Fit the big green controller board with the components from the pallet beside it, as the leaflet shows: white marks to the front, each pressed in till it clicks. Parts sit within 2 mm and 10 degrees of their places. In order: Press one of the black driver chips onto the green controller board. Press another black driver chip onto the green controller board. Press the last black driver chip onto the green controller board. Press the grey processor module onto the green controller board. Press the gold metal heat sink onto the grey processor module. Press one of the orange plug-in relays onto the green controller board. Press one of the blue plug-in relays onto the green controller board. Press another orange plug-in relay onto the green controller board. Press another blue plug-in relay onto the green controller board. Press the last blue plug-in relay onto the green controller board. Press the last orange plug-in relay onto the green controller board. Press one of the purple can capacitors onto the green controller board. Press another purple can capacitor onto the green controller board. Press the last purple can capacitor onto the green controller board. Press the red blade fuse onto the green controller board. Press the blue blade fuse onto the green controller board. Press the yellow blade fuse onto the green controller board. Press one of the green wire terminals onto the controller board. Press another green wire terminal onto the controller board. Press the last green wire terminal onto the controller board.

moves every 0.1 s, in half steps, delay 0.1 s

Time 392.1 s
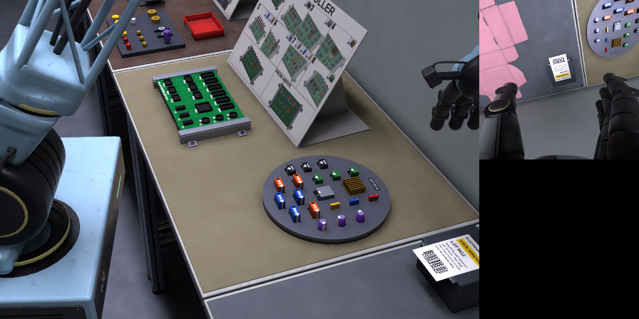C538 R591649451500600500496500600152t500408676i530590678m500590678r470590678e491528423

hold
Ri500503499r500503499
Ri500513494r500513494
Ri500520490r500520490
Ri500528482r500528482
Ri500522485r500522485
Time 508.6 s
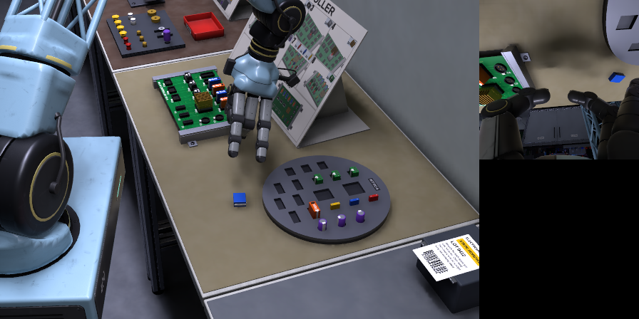C538 R500707545465593487519494402029t500473658i530625657m500525660r470625656e460556510

R525508390497506519500
R522512390497506516500e552502476
R523516396497506513500
R518524413
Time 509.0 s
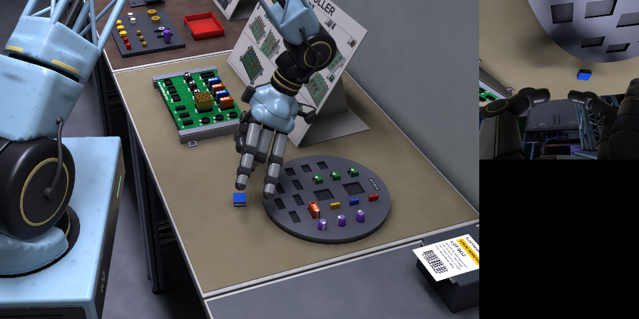C538 R504709521453587488515494401029t500473658i530625657m500525660r470625656e473555504

R514528434
R509530458
R504528480
R504520493
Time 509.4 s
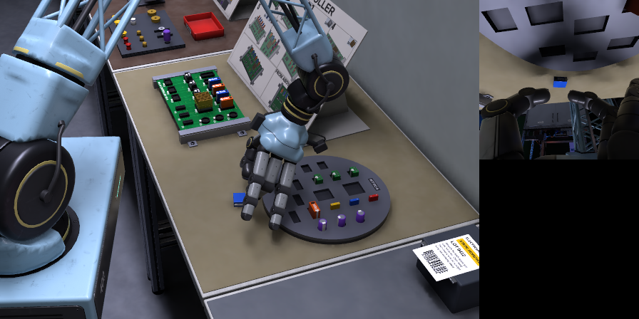C538 R507715509451586488514494401029t500473658i530625657m500525660r470625656e481557501

R501512498
hold
R500502500
hold
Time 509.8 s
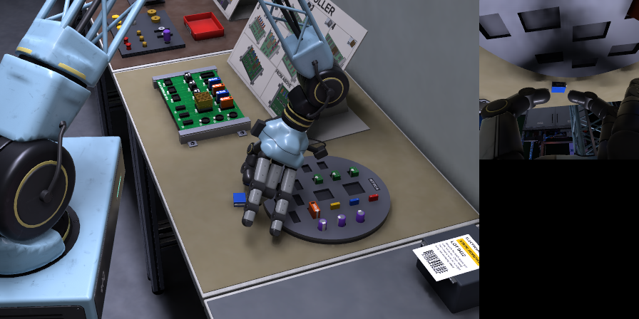C538 R507718508451586488514494401029t500473658i530625657m500525660r470625656e482559502

hold
R498510499498504509500
R495518496496508515500
R497518495497506510500
R494512498
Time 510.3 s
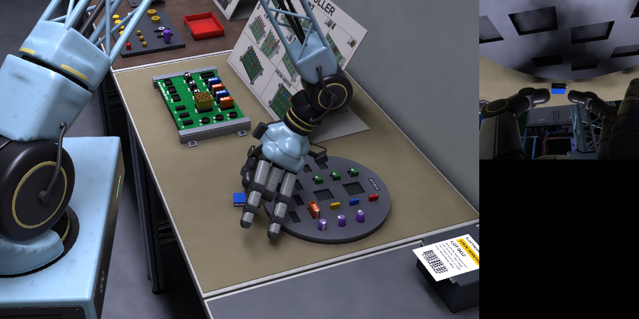C538 R507720508446583488512493401029t500473658i530625657m500525660r470625656e485563503

R493508499
R496508499
hold
hold
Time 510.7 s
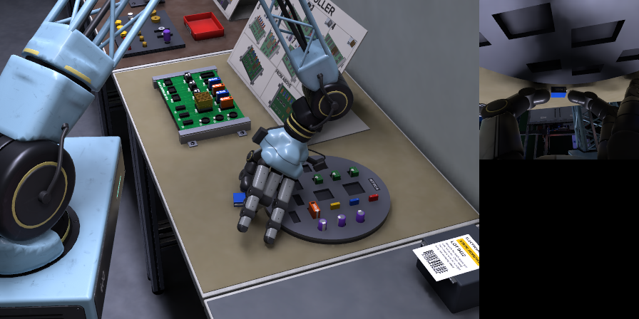C538 R506722508445583488511493401029t500473658i530625657m500525660r470625656e487565504

hold
Rt500505500m500496500
Rt500506500m500495500
Rt500505500m500495500
Rt500503499i500499501m500496498r500498502
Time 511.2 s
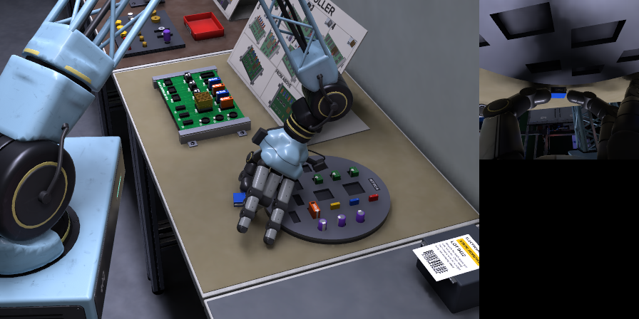C538 R505722508445583488511493401024t500475658i530625657m500523660r470625656e487565504

Rt500505498i500495504m500492496r500493506
Rt500507496i500491507m500489494
R500496500t500506497i500492507r500493506
R500490500t500507497i500492506m500489495r500492506
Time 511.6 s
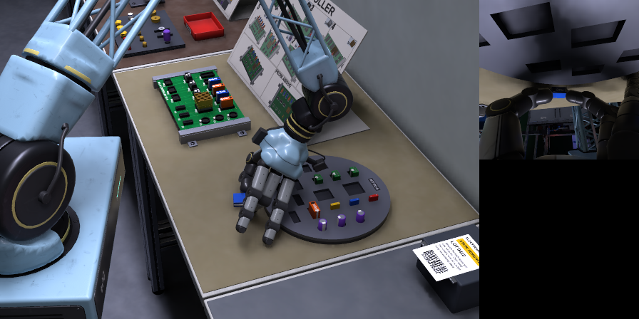C538 R505722508445583488511493401021t500477658i530620661m500522660r470620661e487565504

R498480499t500506497i500492506m500490495r500492506
R498472499i500492506m500491496r500492506
R500466500t500505497i500492505m500492496r500492505
R501466498i500493504r500492505
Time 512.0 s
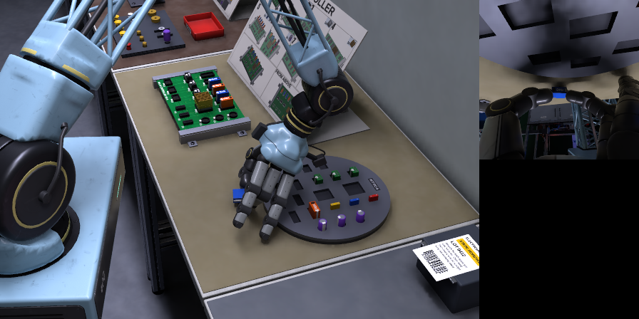C538 R505718508445583488511493401021t500477658i530611668m500522660r470612667e485562502

R501470498t500504498i500497502m500493497
R500476500i500495502r500494503
R500482500i500495502
R500488500i500497502r500495502
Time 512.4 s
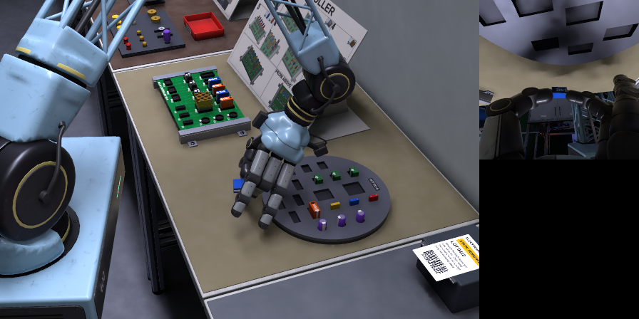C538 R506711508445583488511493401021t500477658i530603673m500522660r470602673e482557499

R498494499i500495502r500495502
Rm500494497r500495502
R500498500i500498501r500496502
Ri500497501
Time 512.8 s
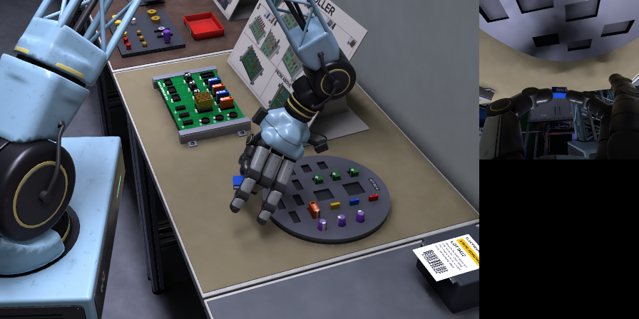C538 R505710508445583488511493401021t500477658i530598675m500522660r470597675e482556499

hold
Ri500512493r500512494
Ri500512494
Ri500512493r500512493
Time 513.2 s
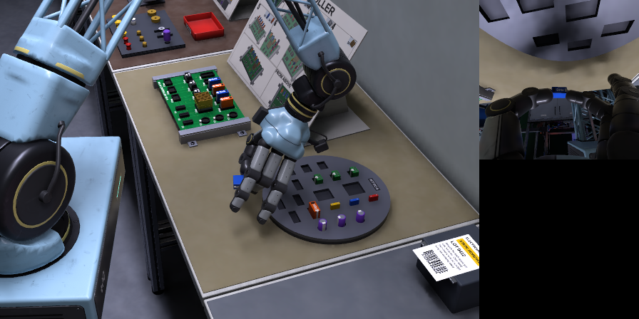C538 R506710508445583488511493401021t500477658i530601673m500522660r470600674e482556499

Ri500511492r500511493
Ri500511492r500511492
Ri500511492r500511492
Ri500509494r500511492
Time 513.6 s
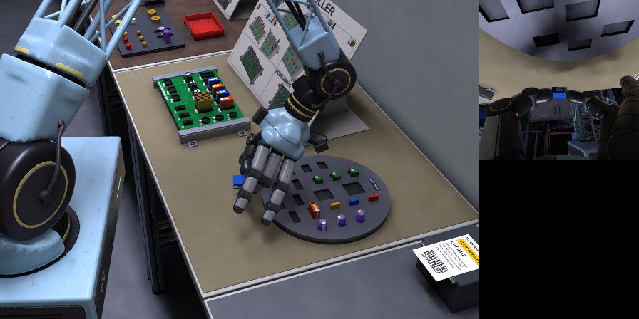C538 R506710508445583488511493401021t500477658i530615664m500522660r470614665e482556499

Ri500507495r500509493
hold
hold
R497500513501498493500
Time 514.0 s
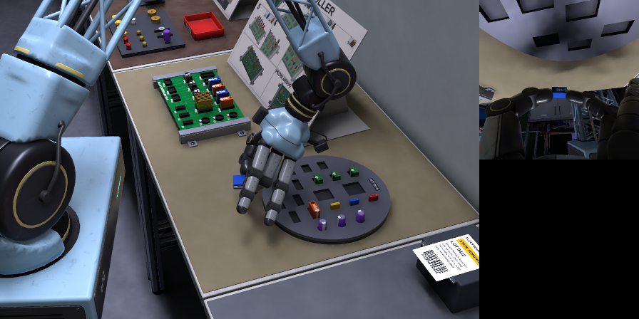C538 R506710508445583488511493401021t500477658i530624658m500522660r470624657e482556499

R492498525502496486500
R490498528503494479500
R492498522504492474500e442474506
R494498519504492474500e441472505
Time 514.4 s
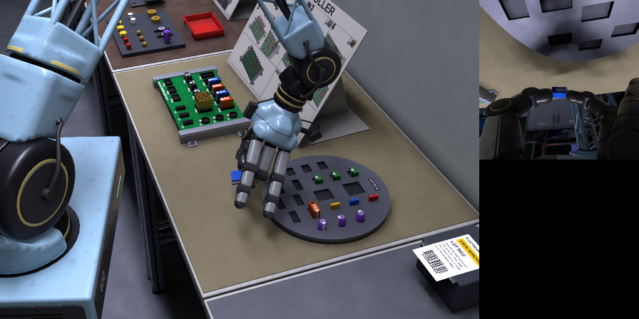C538 R504710513458590487514493401021t500477658i530624658m500522660r470624657e473552500

R493498518504492474500e443472502
R494498516505492473500e444472497
R493498515505492473500e443474496
R492496512505492473500e444476497
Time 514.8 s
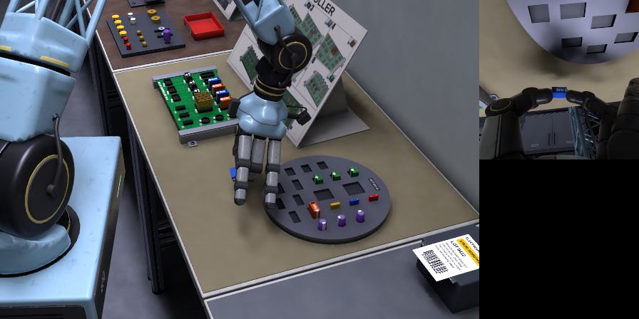C538 R504710516474596488518493402021t500477658i530624658m500522660r470624657e464547501

R494498513505492473500e446478499
R494498513506492474500e447482497
R492500512506492474500e447486497
R494500510506492474500
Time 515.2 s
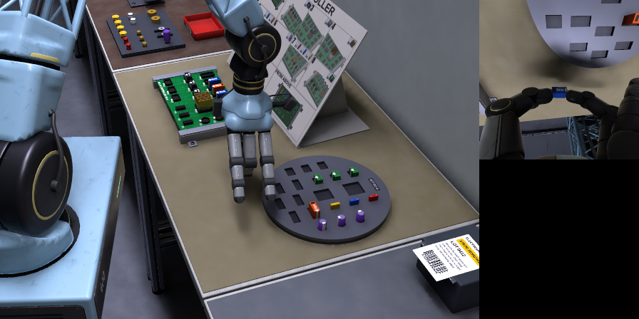C538 R503710519493599491523493403021t500477658i530624658m500522660r470624657e453543500

R494500510506492474500
R492500512506494474500
R492500512508494472500
R494500510508492472500
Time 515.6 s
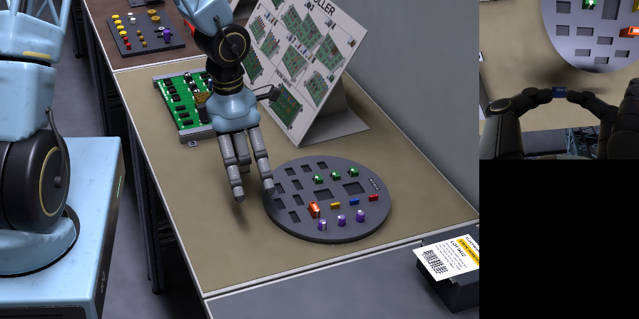C538 R502710522513599497527493404021t500477658i530624658m500522660r470624657e443541500

R494502510508492472500
R494502510509492474500
R492504512509492474500
R494504510508492475500
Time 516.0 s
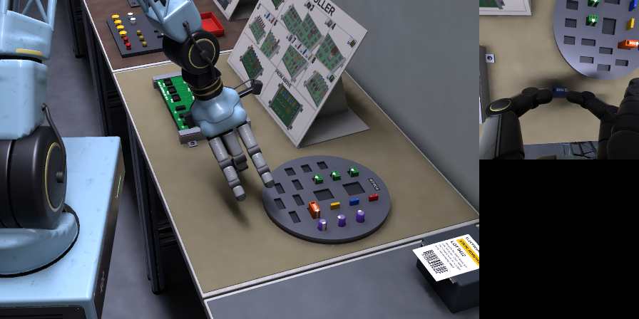C538 R501710525532595504531494405021t500477658i530624658m500522660r470624657e433541501

R492504512508492475500
R494504513511494475500
R495504512511494475500
R494506513511492475500
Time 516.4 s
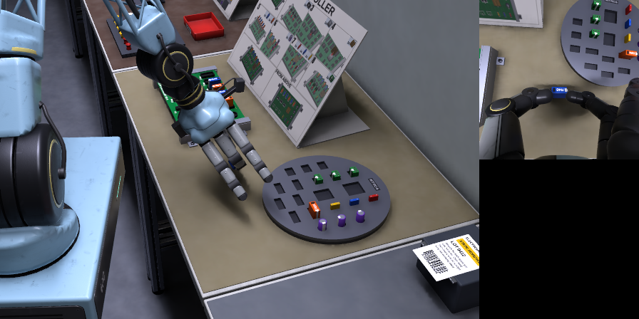C538 R500711528548587512535494407021t500477658i530624658m500522660r470624657e423544505

R493508515512492473500
R493512515512492473500
R493516515509492477500
R494520510509496484500e487542534
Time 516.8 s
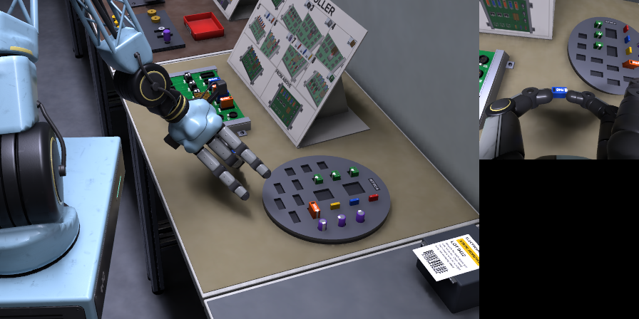C538 R499713531562576522540494409021t500477658i530624658m500522660r470624657e414552512

R498522506505498491500e506530526
R500518503e509520518
R500512503501498498500e507514511
R500510500e505510510
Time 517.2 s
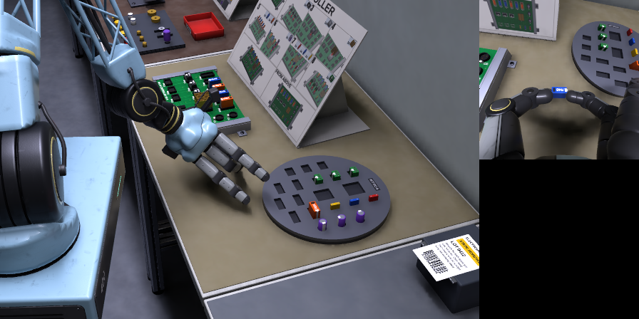C538 R499717533566571525541494409021t500477658i530624658m500522660r470624657e413559518

R501510498e505508507
R500508500e503506505
Re502504504
R498502499
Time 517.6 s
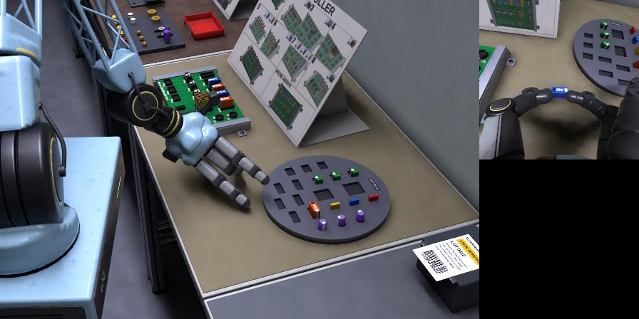C538 R499719533566571526542495409021t500477658i530624658m500522660r470624657e414561519

hold
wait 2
Rt500502499i500502498m500497499r500501499
Rt500499500i500499500m500499500r500499500
Ri500499500m500501500r500499500
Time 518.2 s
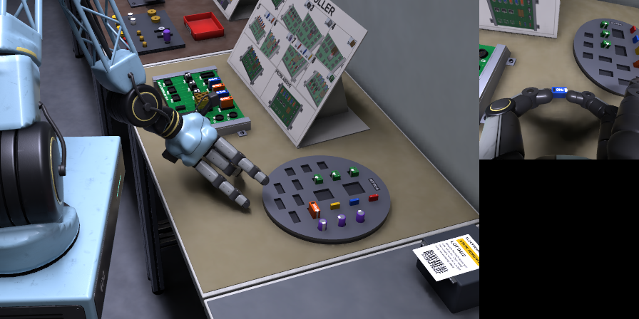C538 R499719533566571526542495409021t500477658i530624658m500522660r470625657e414561520

Rr500500501
Rt500498500m500502500
Rt500495500i500506495m500504500
Rt500495500i500505496m500504500r500501500
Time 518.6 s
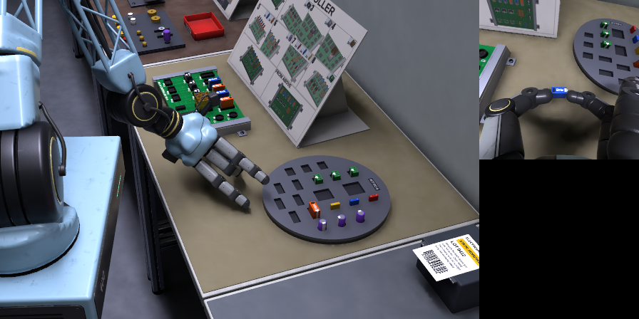C538 R499719533566571526542495409023t500476658i530618663m500523660r470624657e414561520

Ri500505496
Ri500503497
hold
Ri500502498
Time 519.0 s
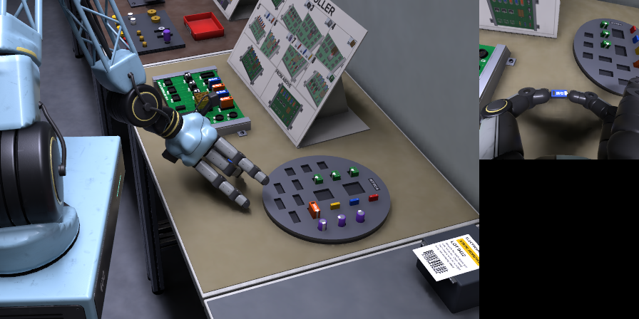C538 R499719533566571526542495409031t500472658i530623659m500526660r470625657e414561520

Ri500504496
R500498500
R498496499
R493492496
R487486494i500503497e499482486
